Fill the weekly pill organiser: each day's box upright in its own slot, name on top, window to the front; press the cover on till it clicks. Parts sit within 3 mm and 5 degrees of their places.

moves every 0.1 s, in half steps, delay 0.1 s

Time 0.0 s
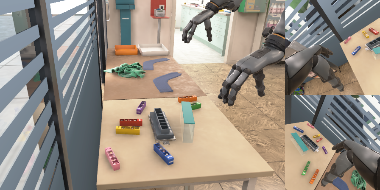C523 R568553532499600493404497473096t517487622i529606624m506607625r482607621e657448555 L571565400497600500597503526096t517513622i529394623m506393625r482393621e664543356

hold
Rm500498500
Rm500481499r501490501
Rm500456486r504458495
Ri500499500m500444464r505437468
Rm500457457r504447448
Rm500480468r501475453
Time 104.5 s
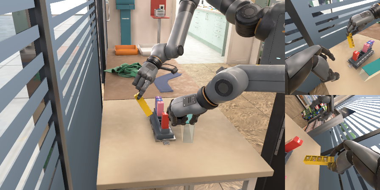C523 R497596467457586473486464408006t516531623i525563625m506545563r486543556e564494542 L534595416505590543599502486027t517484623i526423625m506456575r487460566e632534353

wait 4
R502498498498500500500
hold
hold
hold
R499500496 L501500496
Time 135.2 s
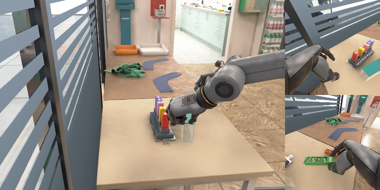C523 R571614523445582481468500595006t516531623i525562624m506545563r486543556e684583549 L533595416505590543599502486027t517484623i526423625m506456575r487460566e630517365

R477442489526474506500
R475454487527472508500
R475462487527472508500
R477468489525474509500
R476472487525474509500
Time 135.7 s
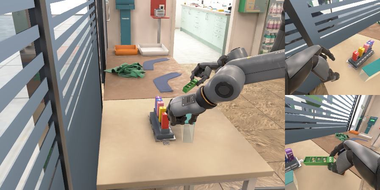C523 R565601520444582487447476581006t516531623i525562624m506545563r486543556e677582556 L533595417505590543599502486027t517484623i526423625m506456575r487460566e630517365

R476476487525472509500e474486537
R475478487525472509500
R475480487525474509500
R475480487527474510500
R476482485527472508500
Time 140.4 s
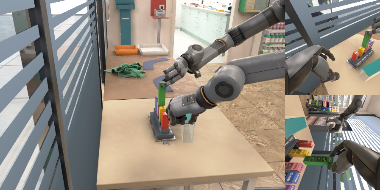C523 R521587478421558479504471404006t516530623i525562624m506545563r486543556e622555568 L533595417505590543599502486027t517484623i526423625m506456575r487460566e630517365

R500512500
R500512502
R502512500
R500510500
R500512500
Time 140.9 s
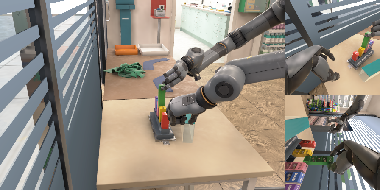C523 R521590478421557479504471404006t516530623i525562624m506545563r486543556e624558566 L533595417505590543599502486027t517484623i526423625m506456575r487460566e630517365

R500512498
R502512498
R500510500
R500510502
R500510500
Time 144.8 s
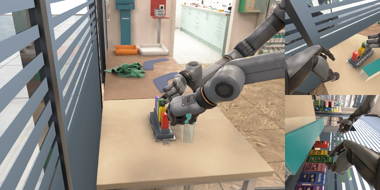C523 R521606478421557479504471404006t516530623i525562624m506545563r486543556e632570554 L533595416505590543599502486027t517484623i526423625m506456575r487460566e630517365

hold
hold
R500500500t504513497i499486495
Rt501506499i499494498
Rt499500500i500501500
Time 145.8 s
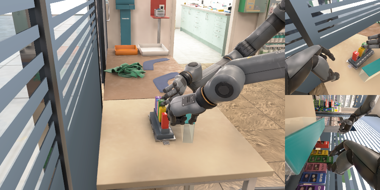C523 R521607478421557479504471404011t516528623i525565625m506545563r486543556e632570554 L533595417505590543599502486027t517484623i526423625m506456575r487460566e630517365

Rt501492500m500498507r500498506
Rt501493500i500504500m500499509r500498507
Rt501494500r500499506
Rt501495500m500501504r500500504
Rt502495501r500500503
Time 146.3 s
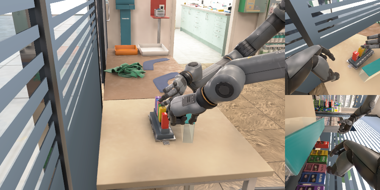C523 R521607478421557479504471404020t516521623i526572625m506543573r487540565e632570554 L533595416505590543599502486027t517484623i526423625m506456575r487460566e630517365

hold
Rm500500501
hold
Rt503498501
Rt504499501
R500498500
R500490502t504499500
R500472502t503500500
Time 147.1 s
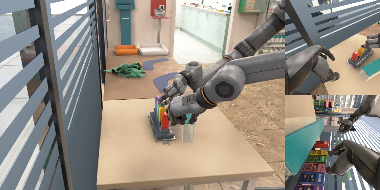C523 R521606478421557479504471404022t517519624i526572625m506544575r487540567e632570554 L533595417505590543599502486027t517484623i526423625m506456575r487460566e630517365

R498454502498502500500t500501500
R505444503491508498500t498502500
R512444509483516496500
R516454517479522497500
R517472523476524495500t499500499i500501500
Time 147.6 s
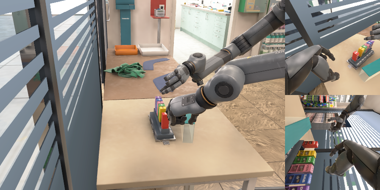C523 R523593480420557482493461408021t517520624i526572625m506544575r487540567e631565564 L533595417505590543599502486027t517484623i526423625m506456575r487460566e630517365

R518484527474526496500t499496499i500505500
R519488529472528496500
R521490530472528496500t500496500
R519490530474528496500e560536474
R519490530474528496500
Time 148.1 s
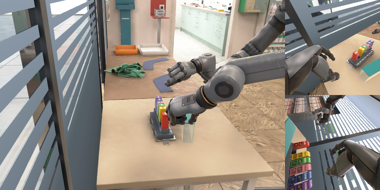C523 R528590487419558487472443423027t517516623i526576625m506544575r487540567e644574561 L533595417505590543599502486027t517484623i526423625m506456575r487460566e630517365

R519490530474528496500
R520494532474528494500
R520494532474528494500
R520494534474528496500
R520494534474528496500e547518456
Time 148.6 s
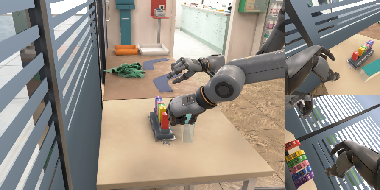C523 R534588495420560493451429449028t517516623i526577625m506544575r487540567e659581552 L533595417505590543599502486027t517484623i526423625m506456575r487460566e630517365

R520496532474528496500e531508485
R518496533474528496500e525502494
R520498532472528494500e522500499
R520496532472528494500e518502500
R520498532474528496500e515502503
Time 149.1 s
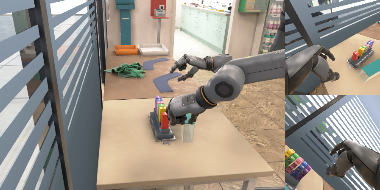C523 R539587504422563498438423483028t517516623i526577625m506544575r487540567e668584547 L533595417505590543599502486027t517484623i526423625m506456575r487460566e630517365

R520496532474526496500e515500501
R522498532474526494500e519500492
R526500533474528494500e518500496
R528502535474528494500e516500500
R529504536476528493500e514500509
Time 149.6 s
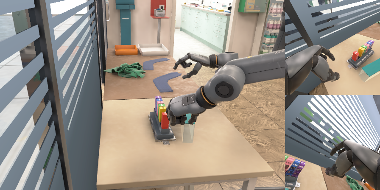C523 R545587513426567501434427518028t517516623i526577625m506544575r487540567e673584547 L533595417505590543599502486027t517484623i526423625m506456575r487460566e630517365

R532506540476528493500e519500504
R535510543474528496500
R537514545474528494500e530498495
R539514544474528494500e524496505
R536514543474528494500e525498501
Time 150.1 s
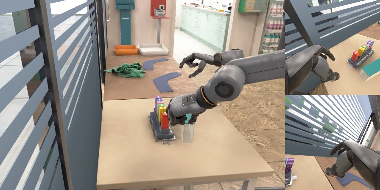C523 R555589523430572502439439551028t517516623i526577625m506544575r487540567e680584547 L533595416505590543599502486027t517484623i526423625m506456575r487460566e630517365

R535518543474528494500e522496505
R534522541474528494500e519496504
R534522541474528494500
R532524542476528493500e519498496
R529526538476526495500e512498508
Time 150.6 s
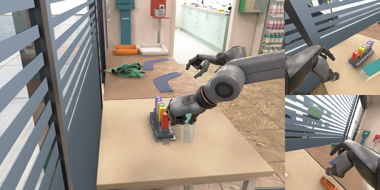C523 R564594535435576501454460579028t517516623i526577625m506544575r487540567e686583547 L533595417505590543599502486027t517484623i526423625m506456575r487460566e630517365

R526528535474526494500e510500500
R526528531474528494500e504498501
R522528526474528494500e500500498
R519532522474528494500e496502493
R513532513474528494500e489502496
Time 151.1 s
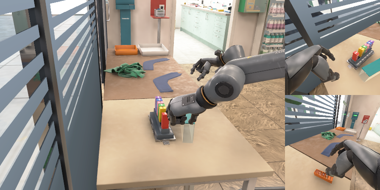C523 R570602543439579498475483595028t517516623i526577625m506544575r487540567e689582548 L533595417505590543599502486027t517484623i526423625m506456575r487460566e630517365

R506534507474528494500e481504498
R501534504478524495500e479504505
R501536504480520494500
R500528502487514495500e489502498
R502518500491508498500
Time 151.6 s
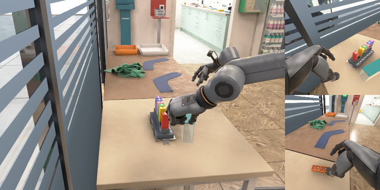C523 R571611545442581494496505600028t517516623i526577625m506544575r487540567e685583547 L533595417505590543599502486027t517484623i526423625m506456575r487460566e630517365

R502510500e496498509
hold
R500500500500500500500
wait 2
R500500500
R500504502
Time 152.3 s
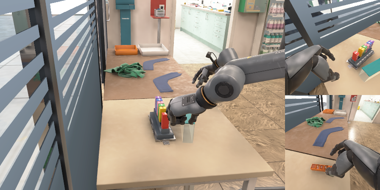C523 R572613545443582493499507600028t517516623i526577625m506544575r487540567e684583548 L533595417505590543599502486027t517484623i526423625m506456575r487460566e630517365

R502508502
R502510502
R502512500
R502512500
R502512500
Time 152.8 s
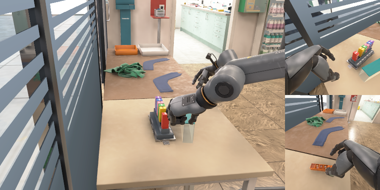C523 R572615545442582493499507600028t517516623i526577625m506544575r487540567e685583548 L533595417505590543599502486027t517484623i526423625m506456575r487460566e630517365

R500512500
R500510500
R500510500500502500500
R500512498
R500510498
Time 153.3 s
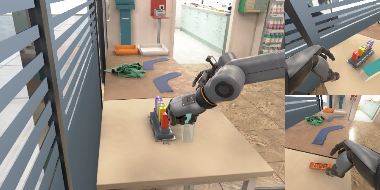C523 R572618545442582494499507600028t517516623i526577625m506544575r487540567e685583548 L533595417505590543599502486027t517484623i526423625m506456575r487460566e630517365

R500510500
R500510500
R500512500
R500512502
R500512502
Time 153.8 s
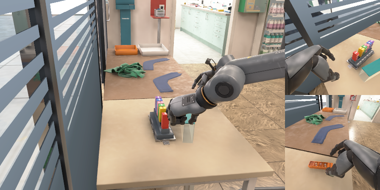C523 R572621545442582494499507600028t517516623i526577625m506544575r487540567e685583547 L533595417505590543599502486027t517484623i526423625m506456575r487460566e630517365

R500510502
R502510500e500498508
R502512500
R500512500
R500510500
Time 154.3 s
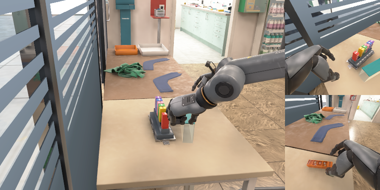C523 R572625545442582494499507600028t517516623i526577625m506544575r487540567e685583548 L533595417505590543599502486027t517484623i526423625m506456575r487460566e630517365

R500510500
R500512500
R498512500
R498510500
R500510500
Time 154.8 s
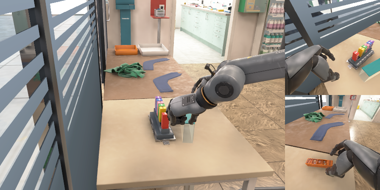C523 R572627545442582494499507600028t517516623i526577625m506544575r487540567e685583548 L533595417505590543599502486027t517484623i526423625m506456575r487460566e630517365

R500510500
R500512500
R500512500
R500510500
R502510500
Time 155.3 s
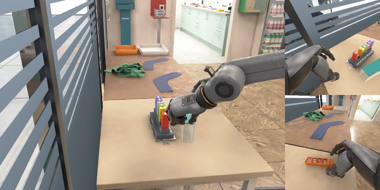C523 R572630545442582494499507600028t517516623i526577625m506544575r487540567e685583548 L533595417505590543599502486027t517484623i526423625m506456575r487460566e630517365

R502510500
R502510500
R500506500
hold
hold
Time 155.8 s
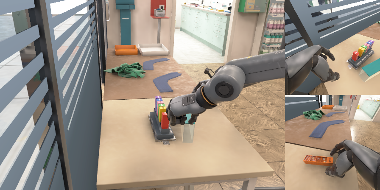C523 R572633545442582494499507600028t517516623i526577625m506544575r487540567e685583548 L533595417505590543599502486027t517484623i526423625m506456575r487460566e630517365

Rt500502500i500499500
Rt500506500i500495500
hold
Ri500495500
Rt500504500i500495500
Ri500495500
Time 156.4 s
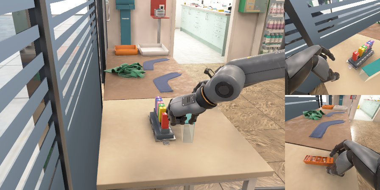C523 R572633545442582494499507600020t517521623i526571625m506544575r487540567e685583548 L533595417505590543599502486027t517484623i526423625m506456575r487460566e630517365

Rt500503500i500495500
Rt500503500i500495500
Rt500504500i500495500
Ri500495500
Rt500504500i500495500
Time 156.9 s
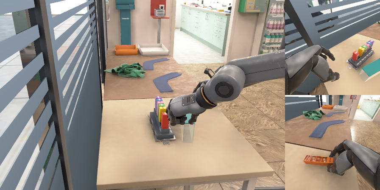C523 R572633545442582494499507600011t517526623i525563625m506544575r487540567e685583548 L533595417505590543599502486027t517484623i526423625m506456575r487460566e630517365

Rt500504500i500495500
Rt500503499i500496498
Rt501509497i499491496m500500497r500500497
Rt502515496i499486494
Rt502515496m500500497r500500497
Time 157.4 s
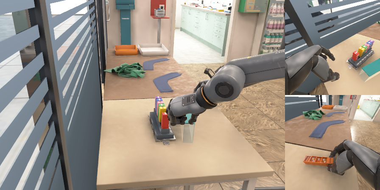C523 R572633545442582494499507600008t516528623i525560624m506544573r487540565e685583548 L533595417505590543599502486027t517484623i526423625m506456575r487460566e630517365

Rm500500497r500500497
Rm500500497r500500497
Rm500500497r500500497
Ri499486495m500500497r500500497
R500496500
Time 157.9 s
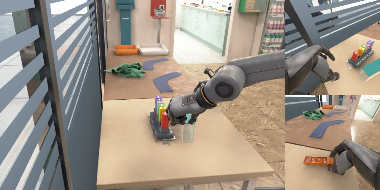C523 R572633545442582494499507600007t516528623i525560624m506544568r487540560e685583548 L533595417505590543599502486027t517484623i526423625m506456575r487460566e630517365

R500490500m500500497r500501497
R500476500502498500500
R500462500t504514496m500500497
R498444500504498501500m500501498r500501499e500498508
R496430499504496501500
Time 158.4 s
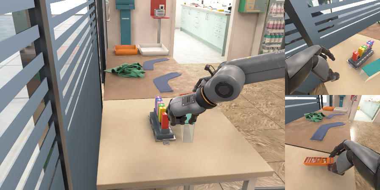C523 R572626545443582494498506600007t516528623i525560624m506544565r487541557e685583548 L533595417505590543599502486027t517484623i526423625m506456575r487460566e630517365

R490420494511490502500
R485420489517484502500e486500520
R481428482521478503500
R476438477526474504500
R477452472526472504500
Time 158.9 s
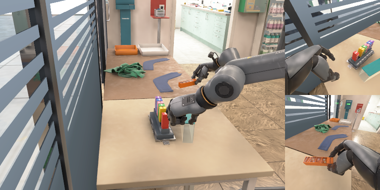C523 R568606542441581497484492598007t516529623i525560624m506545564r487542557e682583552 L533595417505590543599502486027t517484623i526423625m506456575r487460566e630517365

R479462470526472504500
R481468470526472506500
R480470468526472506500
R480474468526472504500e476490530
R478476468528472504500
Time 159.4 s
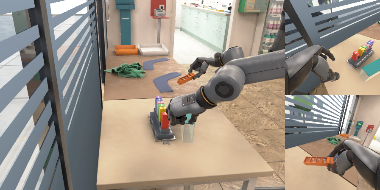C523 R563597534438578502461467586007t516529623i525560624m506545564r487542557e677581558 L533595417505590543599502486027t517484623i526423625m506456575r487460566e630517365

R480478466526474504500
R482478465526474504500
R481482463526472506500
R479484464526472506500
R481484463526472504500
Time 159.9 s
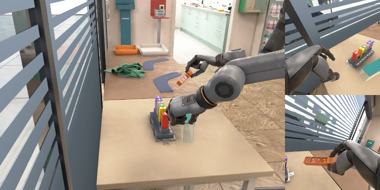C523 R558592524433574505444445562007t516529623i525560624m506545564r487542557e670579564 L533595416505590543599502486027t517484623i526423625m506456575r487460566e630517365

R481486463526472504500
R481488463526472504500e469484526
R481488463526472504500
R479488464526472504500
R477490464526472504500
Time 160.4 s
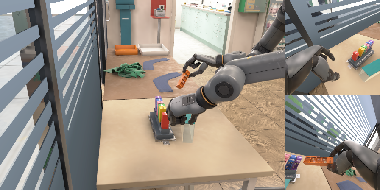C523 R553588515429570506434431530007t516529623i525560624m506545564r487542557e662575570 L533595417505590543599502486027t517484623i526423625m506456575r487460566e630517365

R477492464526472504500
R479494464526472504500
R482494459526472504500
R483496453526472504500
R484494448526472504500e460482505
